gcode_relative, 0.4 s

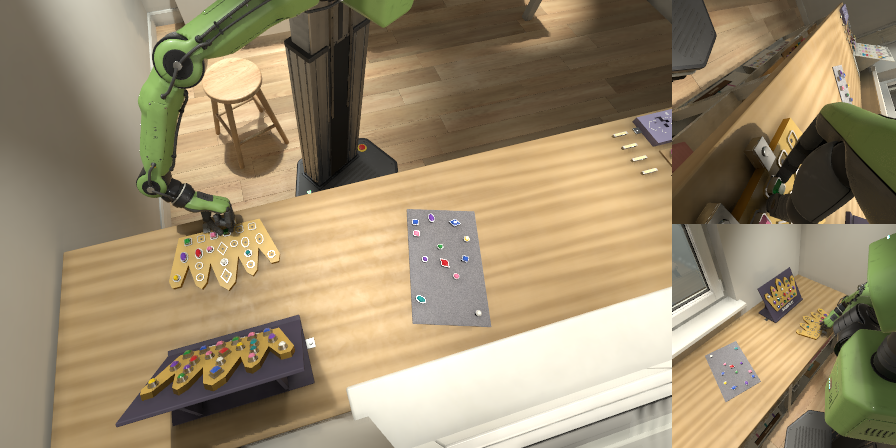R 96 -614 27, 44 -25 -86, 46 89 -2, 6, tips 15 31 124, 16 60 126, 7 45 65, -10 43 58. Base. Camera 579 -661 882, -29 30 -91, 71 71 0

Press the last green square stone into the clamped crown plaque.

G91 G1 X0.0 Y0.0 Z0.0 A0.0 B0.2 C0.1 S11.6
M100 (thumb) -0.6 -5.8 0.5
M100 (index) -1.5 5.2 0.3
